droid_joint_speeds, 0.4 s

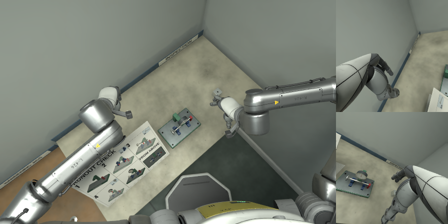R joints 104 56 -82 127 -109 70 -99, 481 -47 302, 0 0 -100, 95 31 0, 104, tips 9 -10 133, 26 112 135, 7 112 135, -11 43 71. L joints 128 102 -119 135 78 -59 61, 541 370 390, 0 0 -100, -100 0 0, 27, tips 14 -21 134, 16 -81 136, 7 -47 80, -11 -43 71. Torso joints 793. Base. Camera 237 192 1118, 33 -2 -94, -11 -99 -2

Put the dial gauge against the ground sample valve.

[0.00, 0.00, 0.00, 0.00, 0.00, 0.00, 0.00, 0.00, 0.000, 0.000, 0.000, 0.000, 0.000, 0.000, 0.000, 0.000, 0.000, 0.000, 0.000, 0.000, 0.00, 0.00, 0.00, 0.00, 0.00, 0.00, 0.00, 0.50, -0.005, 0.033, -0.002, 0.000, -0.035, 0.000, 0.000, 0.000, 0.000, 0.000, 0.000, 0.000, 0.000, 0.000, 0.000, 0.000]
